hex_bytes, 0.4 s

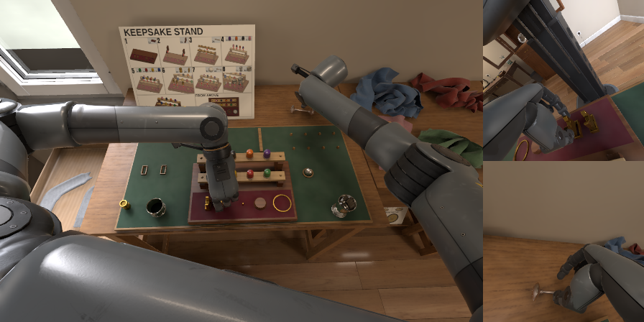R 233 574 611, -20 98 4, 54 8 84, 9, tips 17 28 123, 25 64 125, 6 44 75, -13 40 67. L -52 562 230, 3 100 -1, -26 2 97, 9, tips 17 -28 123, 25 -62 124, 6 -45 63, -14 -43 57. Base. Head 14 58. Camera 635, 0 85 53, 100 0 0

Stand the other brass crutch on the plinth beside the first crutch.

800800800800800800E668008008008008008008008008008008008008047FC862800800800FFF800800800800800800800800800800800800800800800800800
